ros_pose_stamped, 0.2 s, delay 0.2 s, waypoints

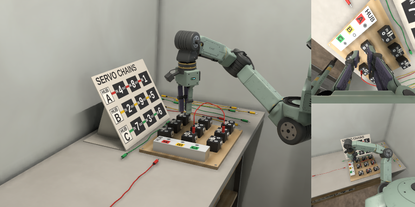R 604 189 171, -3 -5 -100, 77 -64 1, 22. Base. Camera 175 1448 604, 38 -87 -30, -91 -41 3
pose: {position: {x: 0.6042, y: 0.1888, z: 0.1710}, orientation: {x: 0.906, y: 0.423, z: -0.025, w: 0.018}}
gripper: {position: 0.0216}
base: {forward: 0.0000, left: 0.0000, turn_left: 0.000}

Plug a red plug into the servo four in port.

pose: {position: {x: 0.6097, y: 0.2090, z: 0.1684}, orientation: {x: 0.953, y: 0.302, z: -0.013, w: 0.008}}
base: {forward: -0.0004, left: -0.0004, turn_left: -0.001}
